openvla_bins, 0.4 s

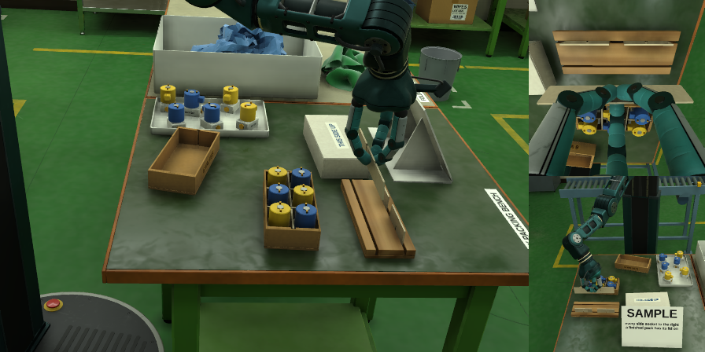R 178 -33 1019, -7 87 49, -43 42 -80, 0, tips 0 -8 152, 6 4 152, -9 5 153. Base. Camera 586, 7 -87 -49

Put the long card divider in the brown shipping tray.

125 127 129 128 128 128 0 128 128 128 128 128 128 128 128 128 128 128 128
